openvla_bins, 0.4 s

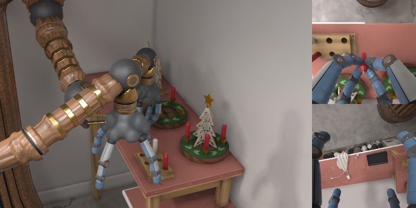R -87 168 1290, -3 86 51, 57 -40 72, 195, tips 0 -110 179, 109 0 179, 0 109 179, -109 0 179. L -45 70 1865, -3 86 51, -92 -22 32, 14, tips 0 17 178, 18 0 178, -1 -17 179, -16 0 178. Base. Camera 1147, 3 -86 -51

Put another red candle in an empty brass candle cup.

128 128 128 128 128 128 255 128 128 128 128 128 128 128 128 128 128 128 128 150 84 187 128 128 128 0 128 128 128 128 128 128 128 128 128 128 128 128 128 128 128
